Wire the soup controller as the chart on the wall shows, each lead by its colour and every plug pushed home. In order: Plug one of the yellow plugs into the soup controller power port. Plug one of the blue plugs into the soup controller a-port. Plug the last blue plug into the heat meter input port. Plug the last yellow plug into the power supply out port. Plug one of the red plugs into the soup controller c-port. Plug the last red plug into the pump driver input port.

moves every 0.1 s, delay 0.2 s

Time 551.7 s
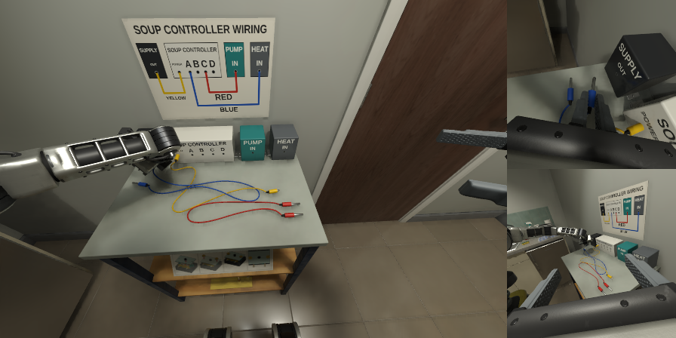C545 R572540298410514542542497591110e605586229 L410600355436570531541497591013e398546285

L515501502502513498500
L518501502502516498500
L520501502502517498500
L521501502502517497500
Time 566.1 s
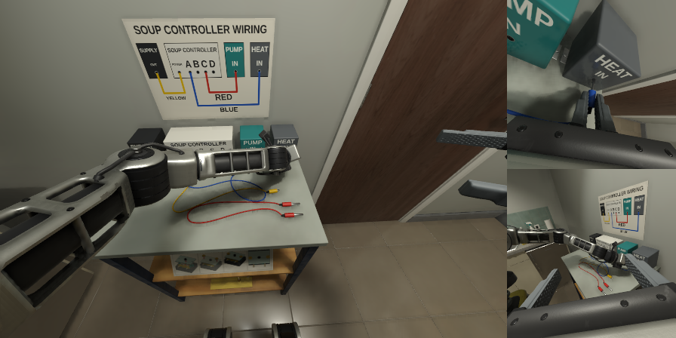C545 R572540298410514542542497591110e605586229 L531605374531561573588453502012e452553300

L499500515
L498499514
L498500514
L499500512
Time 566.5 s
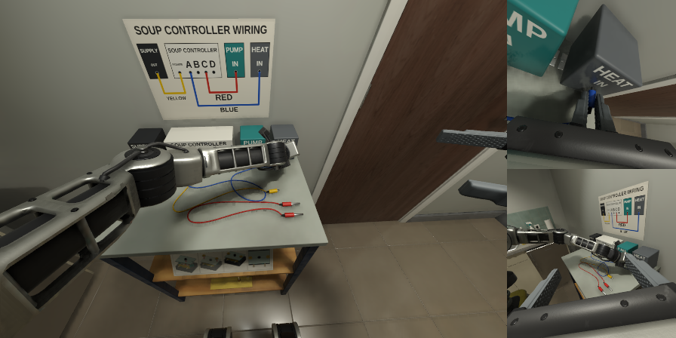C544 R572540298410514542542497591110e605586229 L531605378531561572588453502012e455553301

hold
hold
L499500503
L499500498
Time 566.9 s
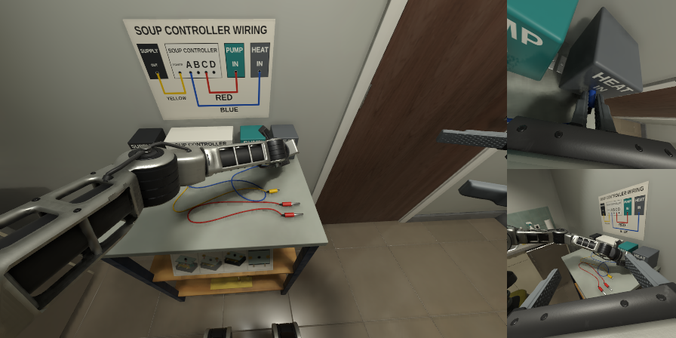C544 R572540298410514542542497591110e605586230 L531605380531562572588453502013e457552301

L499500497
hold
hold
L500500497500500501518
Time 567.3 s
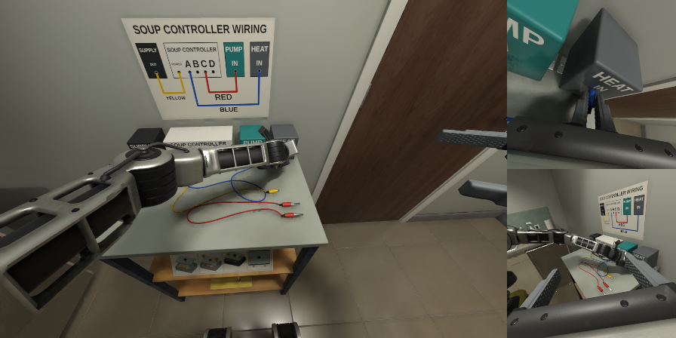C545 R572540298410514542542497591110e605586229 L530605379531561573588453502013e455553300

hold
L500499498
hold
L500499499
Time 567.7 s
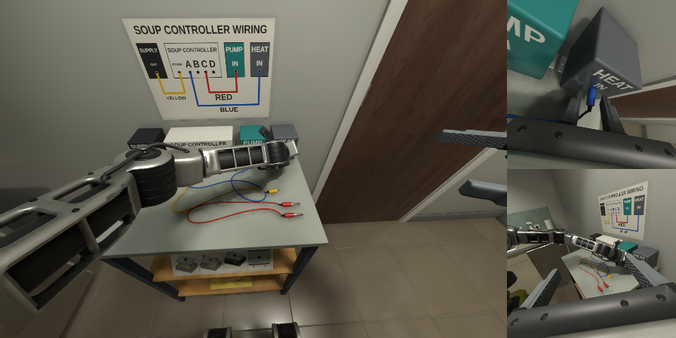C545 R572540298410514542542497591110e605586229 L530605379531561573588453502031e455553300

L497495493
L495491487501501500500
L494490483502505501500
L494491481502511503500e473490504
L493493480503515505500e471489503
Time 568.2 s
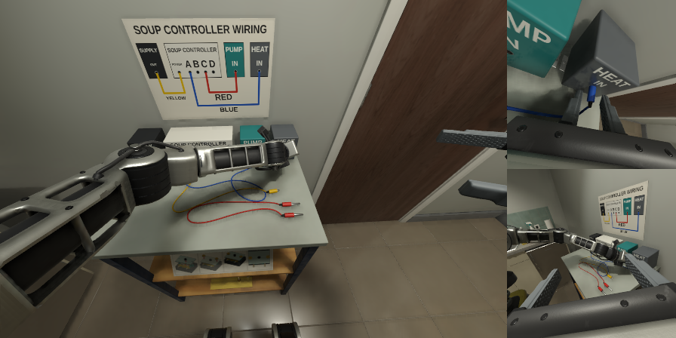C545 R572540298410514542542497591110e605586229 L529603376531561573589454501031e451552301

L492495479504517505500e471489502
L492497478504517505500e473487501
L492496479504517505500e475486500
L491497479504518505500
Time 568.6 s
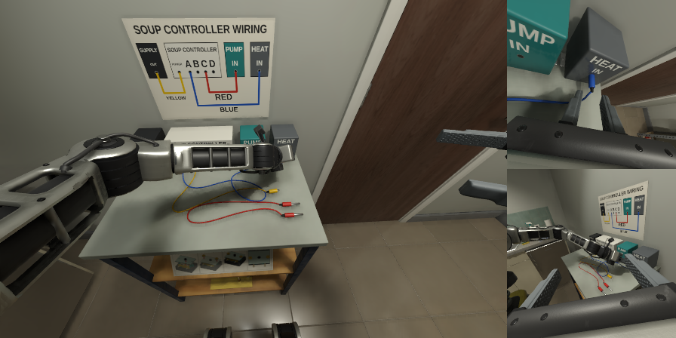C545 R572540298410514542542497591110e605586229 L526599367542559569589459481031e439548302

L490498480504518505500
L489498480504517505500
L489498480504517505500
L488498480504517505500
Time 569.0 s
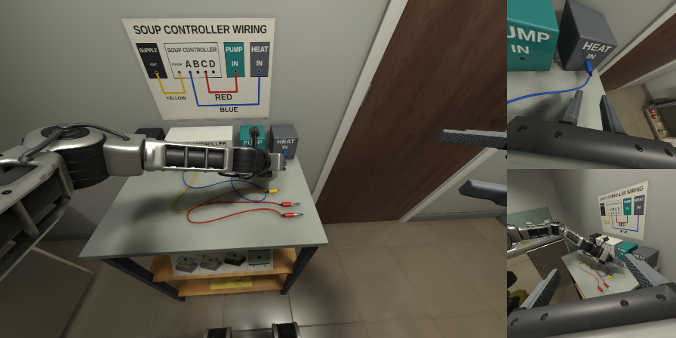C545 R572540298410514542542497591110e605586229 L522598358554559560584468456031e428542301

L487499481504517506500
L486500481504517506500
L486501482504518505500
L485502483503518505500e491474496
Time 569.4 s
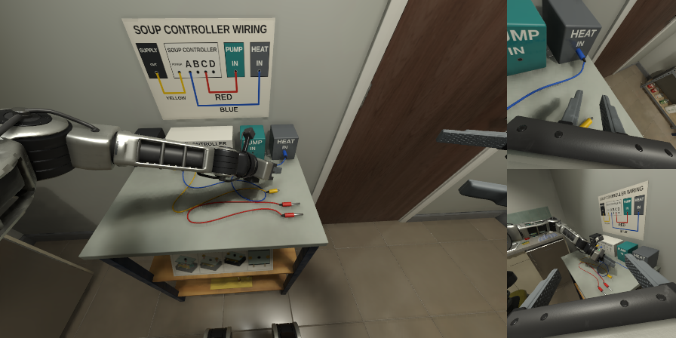C545 R572540298410514542542497591110e605586229 L517597349563560549572478434031e420535300

L484502485503517505500e497472497
L485504488504517505500
L488508491504517506500
L494513495504517506500
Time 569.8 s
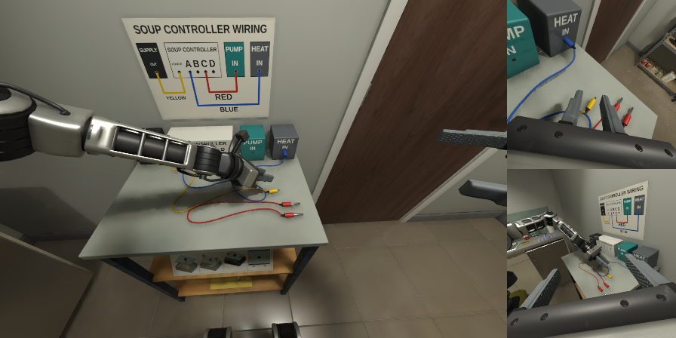C545 R572540298410514542542497591110e605586229 L510597342570562535554487417031e416524298

L501516498504517505500
L505517499504516505500
L506515499503513504500
L504509499502508503500
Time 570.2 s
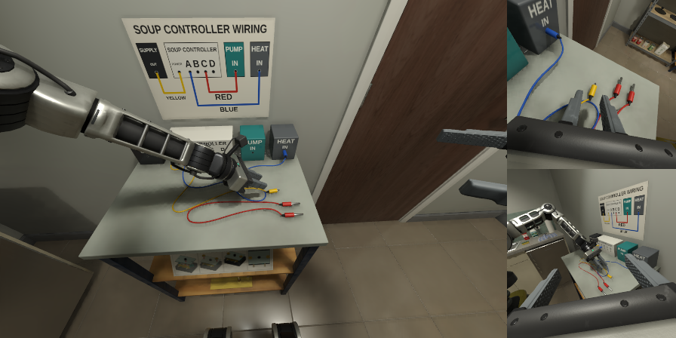C545 R572540298410514542542497591110e605586229 L508602339572566521532496405031e425515300

L502504500
L501500501500500500500
L500500500
L500501500
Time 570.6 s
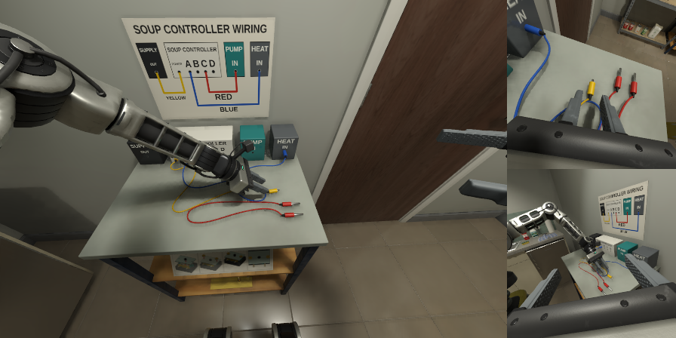C545 R572540298410514542542497591110e605586229 L509607339571569514519500402031e433515302

L505506501
L511510502
L514513502
L514512502
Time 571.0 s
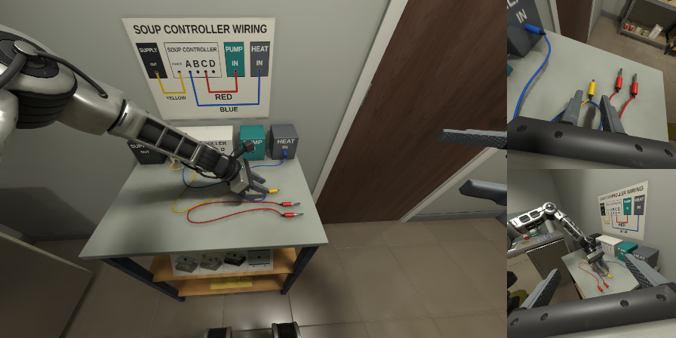C545 R572540298410514542542497591110e605586229 L510608339572568514519500402031e433516302

L510510502
L507507502
L505504501
L503502501
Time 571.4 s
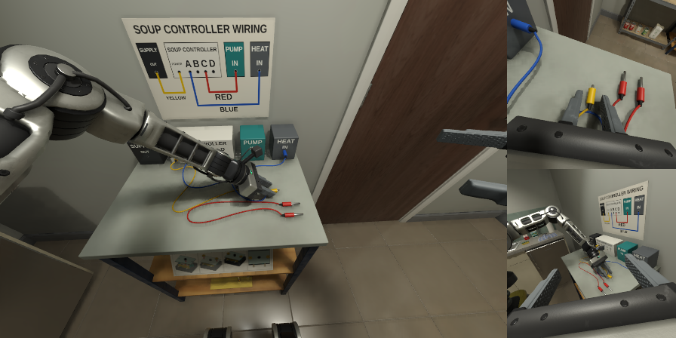C545 R572540298410514542542497591110e605586229 L516613340571569514519500402031e438521303

L501501500
hold
L500500500500500500470
L500500500
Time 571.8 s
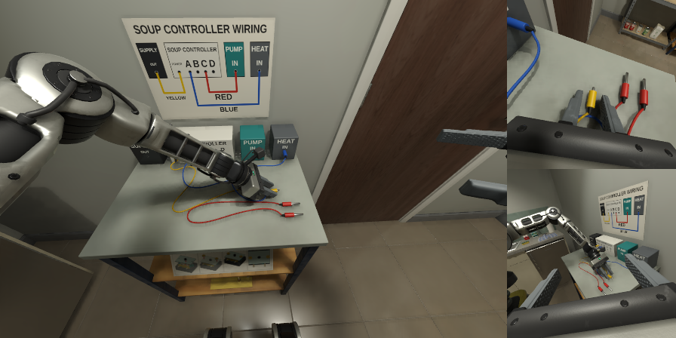C545 R572540298410514542542497591110e605586229 L517614341571569514519500402031e439522304

hold
hold
L500499500
L499493500
L497485501500499500500
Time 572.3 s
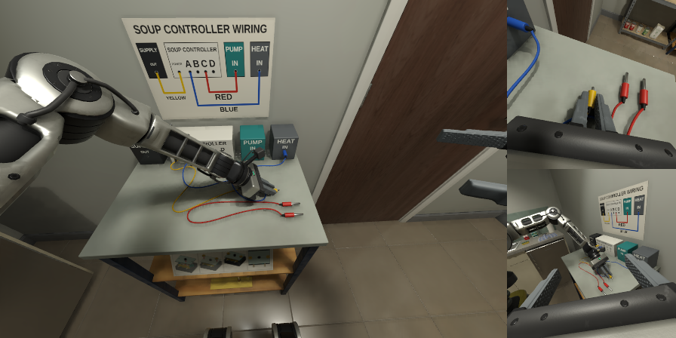C545 R572540298410514542542497591110e605586229 L517614341571569514519500402013e439522304

L493478502500493500500
L489474503500487500500
L488475504500485500500
L489478504500487500500
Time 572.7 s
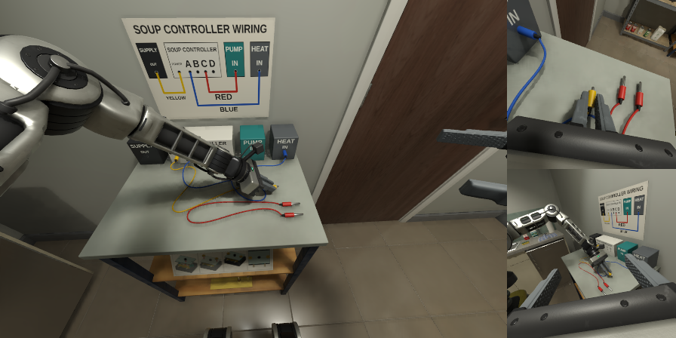C545 R572540298410514542542497591110e605586229 L516608341571569517524500403013e437517303

L493487502500493500500
hold
hold
hold
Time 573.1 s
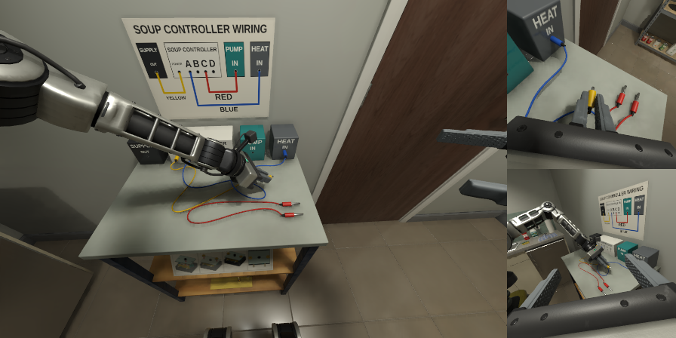C545 R572540298410514542542497591110e605586229 L511599342567568530541500409013e427513300

hold
L483499499500495500500
L465498498500490500500
L452496499500487499500
L447497501500485499500
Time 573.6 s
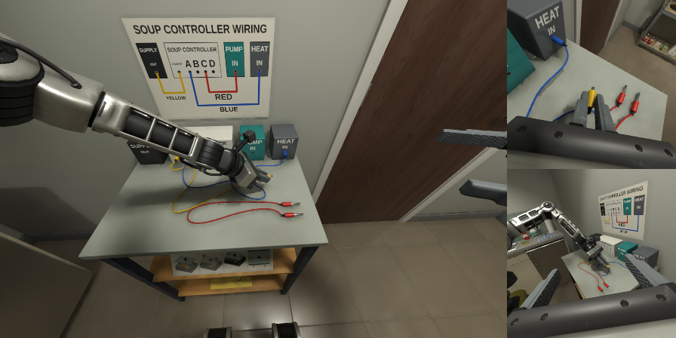C545 R572540298410514542542497591110e605586229 L508599342566569531543500410013e424514299

L445498503500485500500e448519471
L444499504500485500500e454519468
L444500505500485500500e462515468
L444500507500485500500
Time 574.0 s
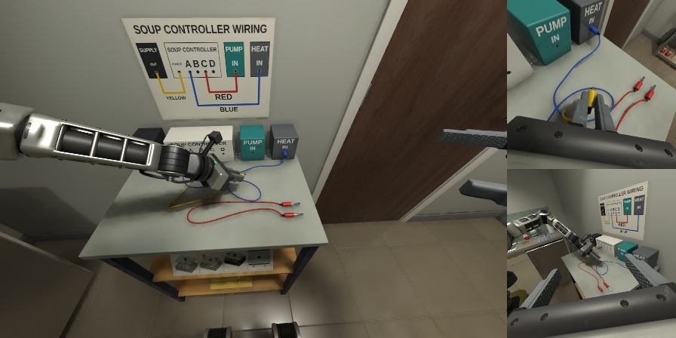C545 R572540298410514542542497591110e605586229 L487598342558568545561500421013e401522289

L445499509500484500500e473510469
L445501508500484500500e476511469
L444501509500485500500
L444501511500485500500
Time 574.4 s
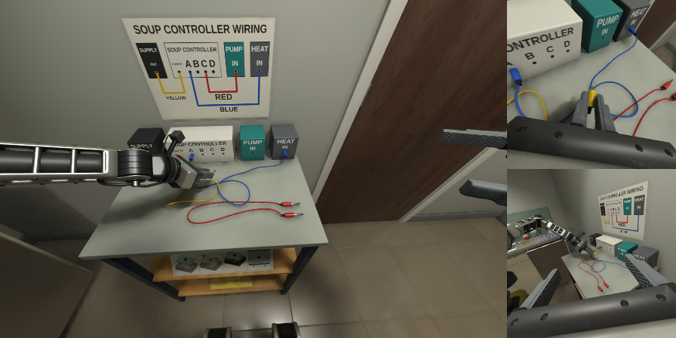C544 R572540298410514542542497591110e605586229 L462597345547568557577500437013e386527275

L444502512500484501500
L444502512500484501500e490500481
L444502513500485500500e493498485
L445503514500485500500e494500488
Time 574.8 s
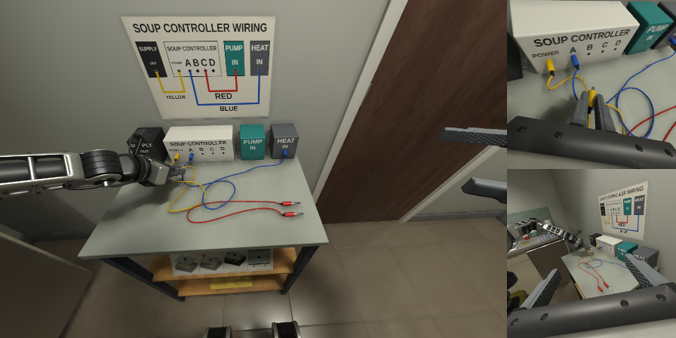C545 R572539298410514542542497591110e606585229 L438597349532568566590500456013e378529263

L446504516500484500500e497502493
L448504517500484500500e499502499
L456507519500484500500e502503506
L467509521500485501500
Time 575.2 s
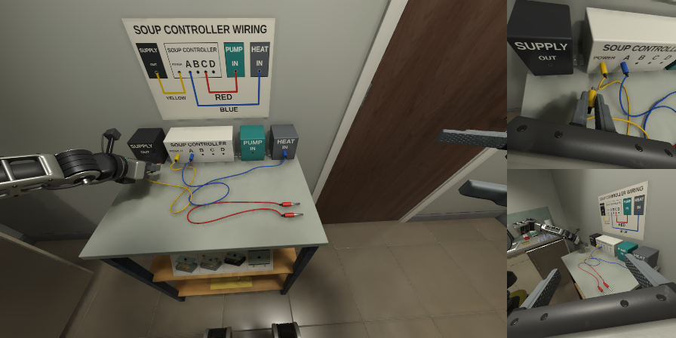C545 R572540298410514542542497591110e605586229 L414600355516568571598500478013e376530259

L480510522500486501500
L490509519501488500500
L497505511501493500500
hold
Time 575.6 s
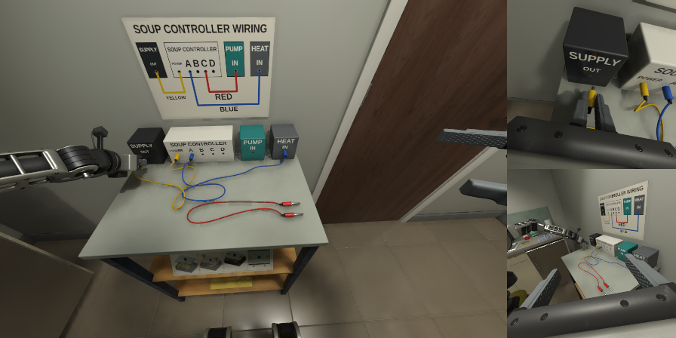C545 R572540298410514542542497591110e605586229 L399603364500568573600500500013e378532263

L500500500
hold
hold
L500500503
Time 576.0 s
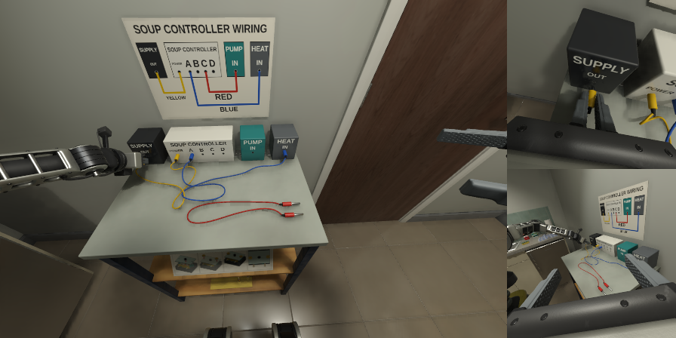C545 R572540298410514542542497591110e605586229 L399604367496568573600500506013e380534266

L500500506
L500500507
L500499508
L499499510
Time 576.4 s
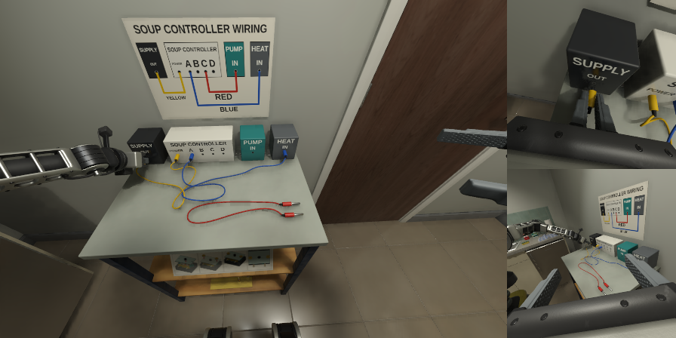C545 R572540298410514542542497591110e605586229 L398604368496568573600500506013e380534267

L499500511
L499500511
L499500511
hold
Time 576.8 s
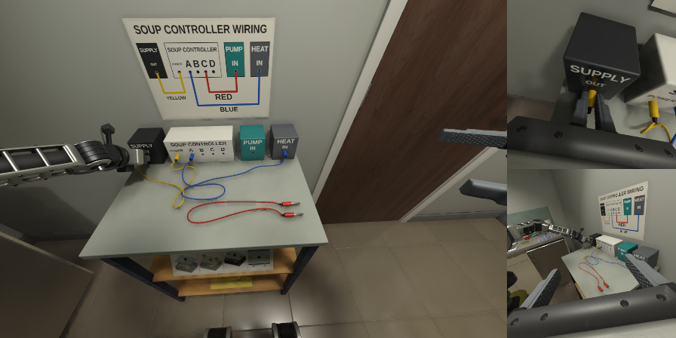C544 R572540298410514542542497591110e605586230 L398604371496568573600500506013e382533270

hold
L499500502
L500500497
L500500496
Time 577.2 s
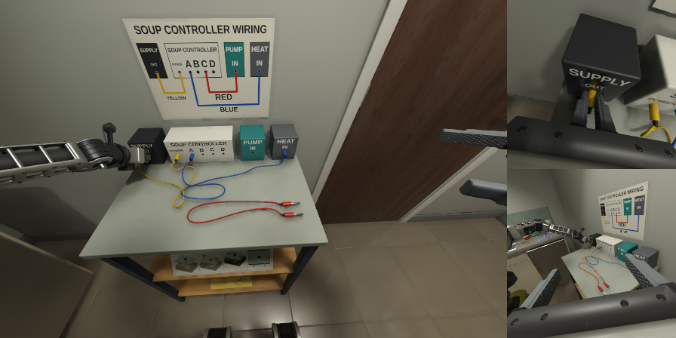C544 R572540298410514542542497591110e605586230 L398604372496569573600500506013e382533271

hold
hold
L500500497500500500518
hold
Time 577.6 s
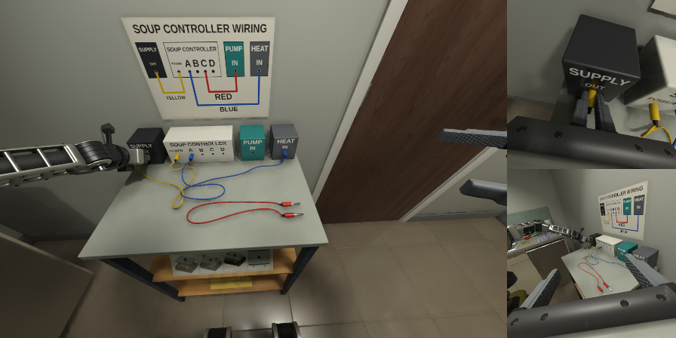C545 R572540298410514542542497591110e605586229 L398604371496567574600500506013e382534269

hold
hold
L501499499
L502493493
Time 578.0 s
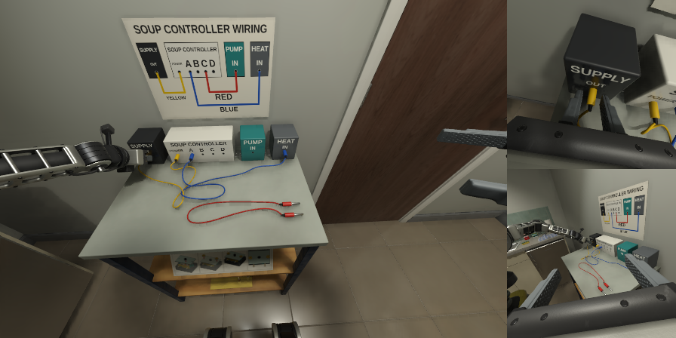C545 R572540298410514542542497591110e605586229 L398604371496567574600500506031e381534269

L504486486500501500500
L511479480500505500500e489487482
L518474476500510500500
L526471473499513500500
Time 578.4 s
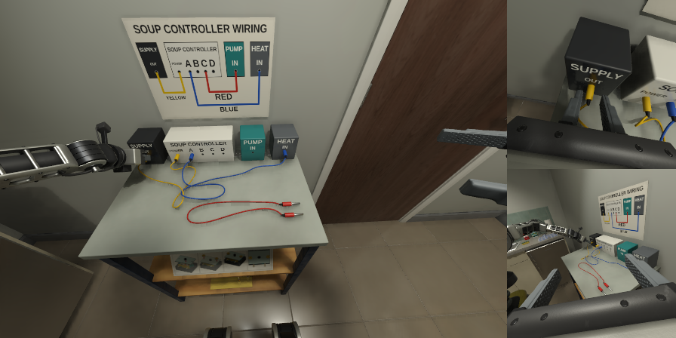C545 R572540298410514542542497591110e605586229 L400600366497567574600500505031e380533266

L532472471499515500500
L537473472500516500500
L540475472500516500500
L542477473499515500500
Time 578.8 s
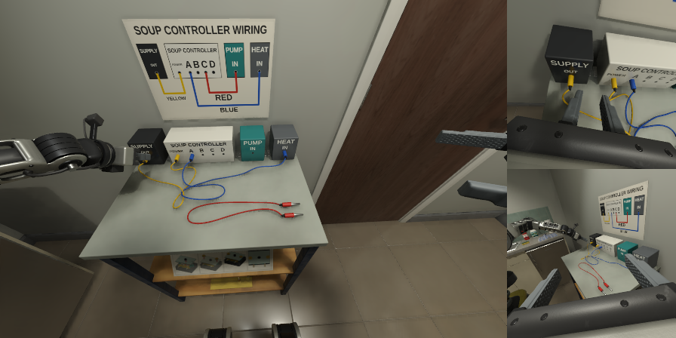C545 R572540298410514542542497591110e605586229 L411588355511568573599500485031e375528255

L544479474499516500500
L546483475500516500500e501493499
L548487476500516500500
L550489478499516500500
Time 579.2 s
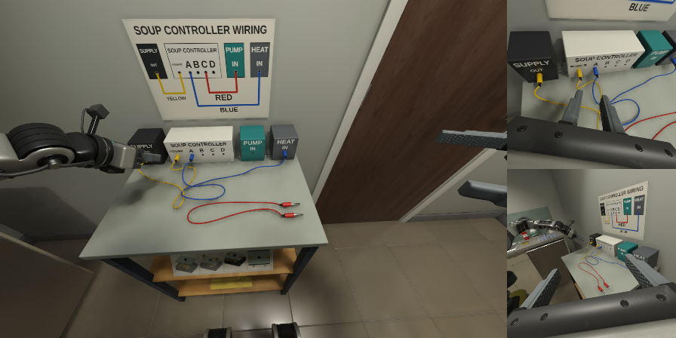C545 R572540298410514542542497591110e605586229 L430579343527568568593500463031e373526249

L550491478499516500500
L550493479500515500500
L551496481500515500500e511490525
L552501484499516500500e515489531
